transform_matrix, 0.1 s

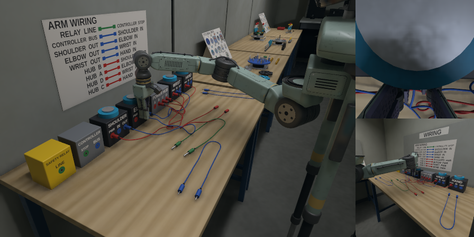R 825 68 60, 0 0 -100, 2 -100 0, 13. Base. Camera 238 873 547, 41 -79 -46, -88 -47 0
matrix: 1.000 0.021 -0.002 0.825 0.021 -1.000 0.002 0.068 -0.002 -0.002 -1.000 0.060; gripper: 0.013
base: 0.000 0.000 0.000

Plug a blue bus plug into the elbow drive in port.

matrix: 1.000 0.020 -0.002 0.824 0.020 -1.000 0.004 0.068 -0.001 -0.004 -1.000 0.061; gripper: 0.000
